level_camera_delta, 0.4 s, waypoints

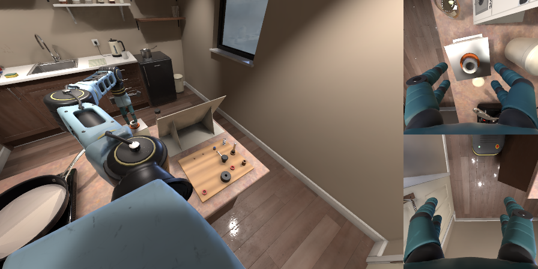R 495 293 -57, 0 100 0, -53 0 85, 112, tips 19 -66 131, 19 66 131, -19 66 131, -19 -66 131. L -390 449 591, 0 100 0, 48 0 -88, 80, tips 19 48 131, 19 -48 131, -19 -48 131, -19 48 131. Base. Head 58 45. Camera 1577, 0 71 71, 100 0 0

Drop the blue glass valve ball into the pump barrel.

R500500500500500500500 L500499500500500500514t500509501i500491501m500490501r500510501 B500500500 E499500
